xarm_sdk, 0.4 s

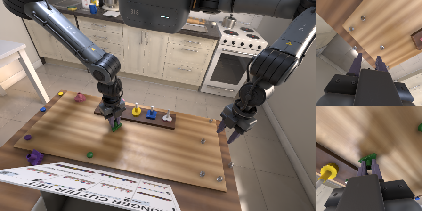R 406 -77 47, 0 -1 -100, 77 -63 0, 17. L 444 383 158, 0 0 -100, -77 -64 0, 42. Base. Camera 828 133 604, -73 -4 -69, -16 98 11
right.set_servo_cartesian([406.0, -76.6, 47.5, 179.9, 0.3, 50.8])
right.set_gripper_position(156)
left.set_servo_cartesian([443.7, 383.1, 158.2, -179.7, 0.0, -50.1])
left.set_gripper_position(382)
base.move(0.0, 0.0, 0.0)

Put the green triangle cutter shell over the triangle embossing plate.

right.set_servo_cartesian([397.8, -77.0, 77.1, 179.9, 0.3, 50.5])
right.set_gripper_position(75)
left.set_servo_cartesian([443.6, 383.1, 158.3, -179.7, 0.0, -50.1])
base.move(0.0, -0.1, 0.0)
